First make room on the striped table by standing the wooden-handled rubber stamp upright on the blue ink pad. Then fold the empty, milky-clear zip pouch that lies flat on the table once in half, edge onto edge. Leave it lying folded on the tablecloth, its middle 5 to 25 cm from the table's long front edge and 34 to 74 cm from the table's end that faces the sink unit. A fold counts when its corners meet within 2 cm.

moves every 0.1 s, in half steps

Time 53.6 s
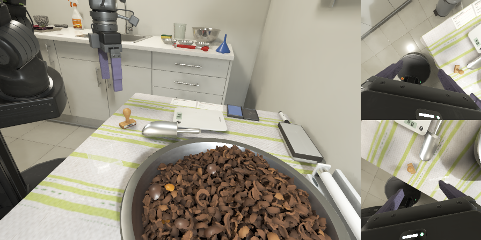C530 R445558394500600500556500417110e369459376 L420544475500600500556500417110e338458482

R498498501500500500460 L498498501
R498500501502498499500
R499504503506494498500 L498500501
R502508506509486496500
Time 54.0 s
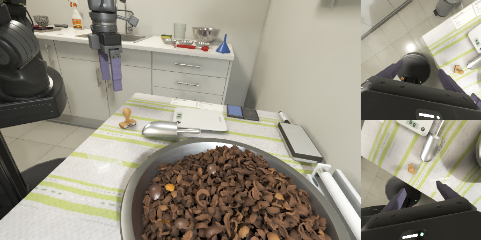C530 R445559394501600503559502419091e368459376 L420544475500600500556500417110e338458482

R505512509515480494500
R506516510519476493500
R507516512521472492500
R504516511521472494500
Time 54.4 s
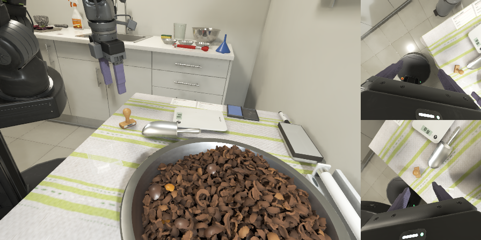C530 R447562397503598518574509434070e369459373 L420544475500600500556500417110e338458482

R504518511521474494500
R504516511521474492500
R506516510521472492500
R504516511521472492500
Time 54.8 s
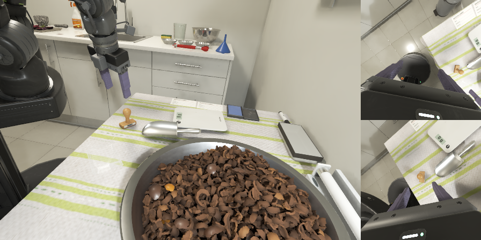C530 R449567399502594534587515453070e373460370 L420544475500600500556500417110e338458482

R504514511521472492500
R504514511521472492500
R504516511521474492500
R504516511521474492500
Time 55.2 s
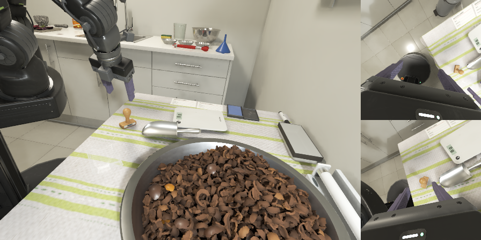C530 R450570401499587549595516474070e381461368 L420544475500600500556500417110e338458482

R502514510521472492500
R502514510521472492500
R502516510521472494500
R502514510521472494500
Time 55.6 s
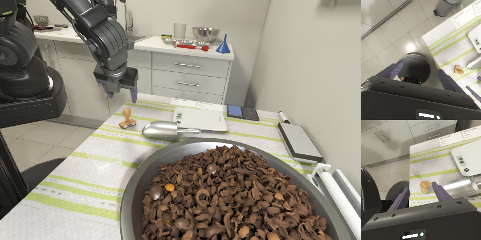C530 R451574404491579561599513498070e393463370 L420544475500600500556500417110e338458482

R502514510521472492500
R500514511521474492500
R500514511521474492500
R501514508521474492500
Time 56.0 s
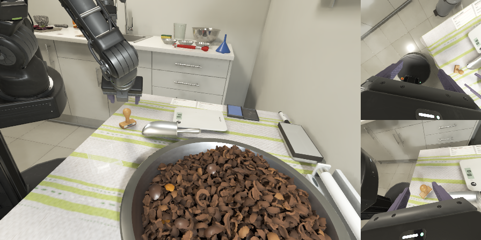C530 R451577406481569570598506520070e408467374 L420544475500600500556500417110e338458482

R501512508521474494500
R498510507518478495500
R498506505509486496500
R497502503506494498500
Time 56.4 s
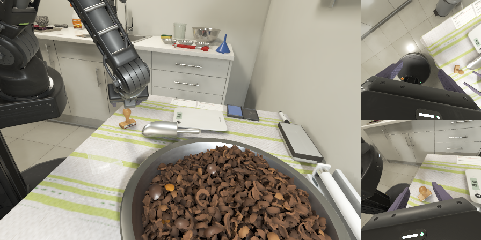C530 R452580407473562574594500534070e419473375 L420544475500600500556500417110e338458482

R498500501502498499500
hold
hold
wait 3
R494496500
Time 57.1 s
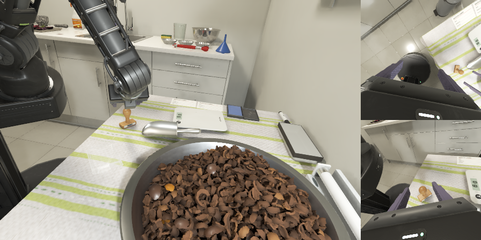C530 R452580407473561574594500535070e419473376 L420544475500600500556500417110e338458482

hold
hold
hold
R496508506500500500485
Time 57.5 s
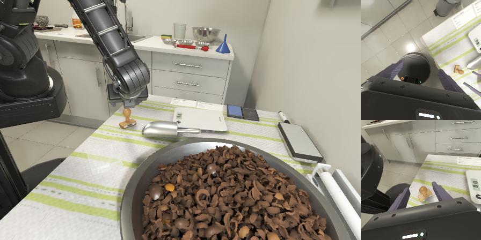C530 R451579407473561574594500535070e419473375 L420544475500600500556500417110e338458482

R494520511
R492532518
R491538521
R490542523499500498500
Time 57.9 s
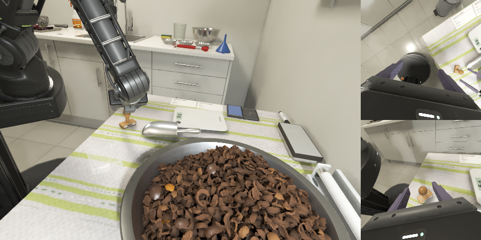C530 R450586410472561574594500535070e423476376 L420544475500600500556500417110e338458482

R490540523
R492532518
R494524513
R494512507
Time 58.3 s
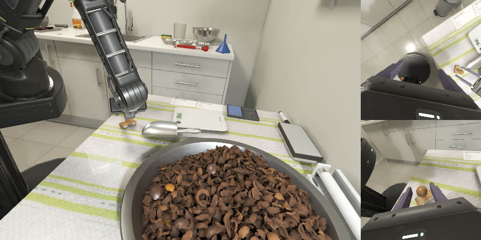C530 R449594414472561574594500535055e427479378 L420544475500600500556500417110e338458482

hold
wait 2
R498498501500500500473
hold
hold
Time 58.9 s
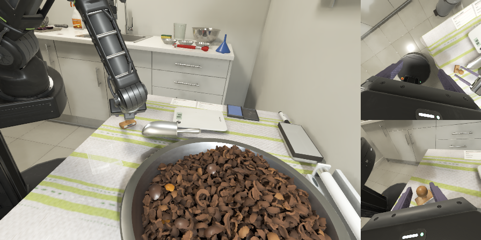C530 R449594415473561574594500535055e427479378 L420544475500600500556500417110e338458482

hold
hold
hold
hold
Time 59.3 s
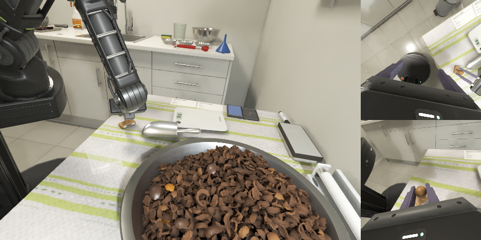C530 R449594415473561574594500535031e427479378 L420544475500600500556500417110e338458482

hold
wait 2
R503486501
R508470503
R513454506
